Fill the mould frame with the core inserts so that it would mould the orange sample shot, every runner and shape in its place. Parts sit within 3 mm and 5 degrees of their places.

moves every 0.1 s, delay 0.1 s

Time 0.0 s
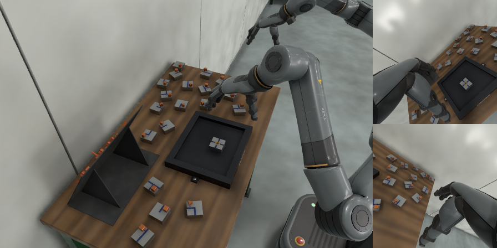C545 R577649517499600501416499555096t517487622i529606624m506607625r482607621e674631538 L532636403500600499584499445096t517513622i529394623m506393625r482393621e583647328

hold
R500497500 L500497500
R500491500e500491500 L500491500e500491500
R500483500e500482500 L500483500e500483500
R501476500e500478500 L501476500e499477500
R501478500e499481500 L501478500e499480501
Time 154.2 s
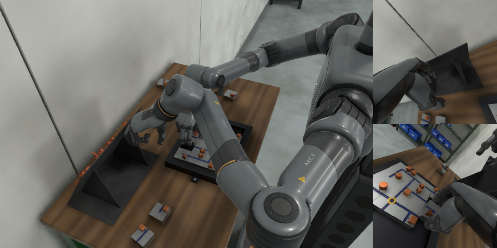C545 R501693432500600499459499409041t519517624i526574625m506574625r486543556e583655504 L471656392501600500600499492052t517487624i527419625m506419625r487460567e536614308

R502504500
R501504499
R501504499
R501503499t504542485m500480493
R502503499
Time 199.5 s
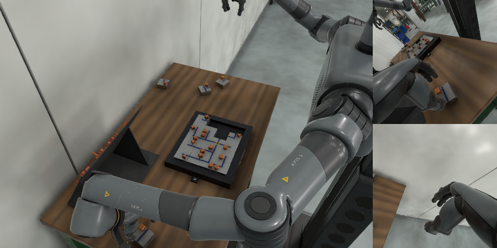C545 R551635566499600501429499571052t517513624i527581625m506581624r487540566e639642531 L466693344500600501439500421056t517490623i527417625m506417624r487460566e531622313

hold
hold
hold
L500510499
L499519499
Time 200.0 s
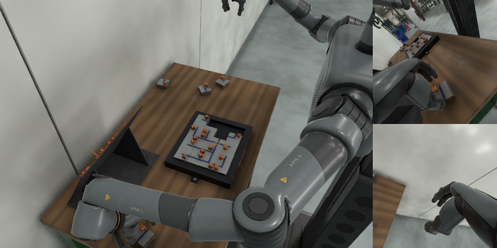C545 R551635566499600501429499571052t517513624i527581625m506581624r487540566e639642531 L466695344499600500439500421056t517490623i527417625m506417624r487460566e530623313

L500520499
L500514499
L500507500
hold
hold
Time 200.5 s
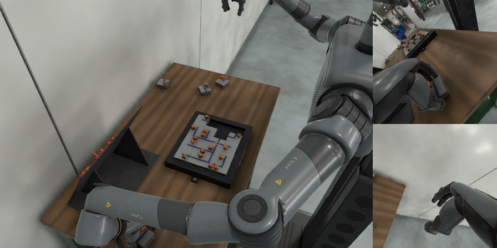C545 R551635566499600501429499571052t517513624i527581625m506581624r487540566e639642531 L466703344500600500439500421056t517490623i527417625m506417624r487460566e530626315

L501500500
Lt500497500i500503500m500502500
Lt500495500i500505500m500505500
hold
Lt500495500i500505500m500505500
Lt500496500i500505500m500504500
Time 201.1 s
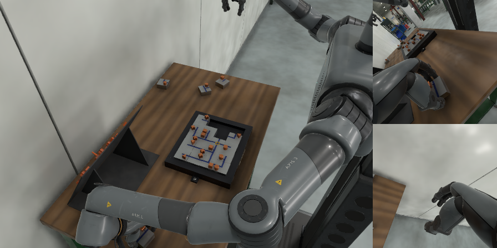C545 R551635566499600501429499571052t517513624i527581625m506581624r487540566e639642531 L466703344499600500439500421047t517486624i526422625m506421624r487460566e530626315

Lt500501500i500505500m500504500
Lt501494499
Lt502477496i499511498m500509498r500500498
Lt503462489i499517496m500515495r500500497
L500498500t504459487i498520495m500518494
L500496501t504458486i498522494m500520493r500500497
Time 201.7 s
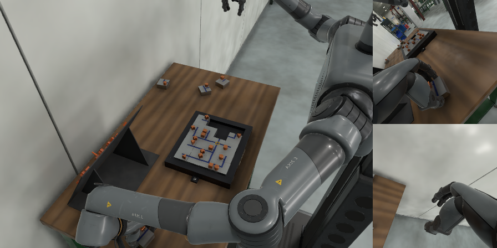C545 R551635566499600501429499571052t517513624i527581625m506581624r487540566e639642531 L466703344499600500439500421042t516483623i526425625m506425624r487460565e530626315

L500488503t505459486i498523494r500500497
L501477506e502485495
L504467516500498500500r500500497
L506462529500497500500
L509468545500495500500
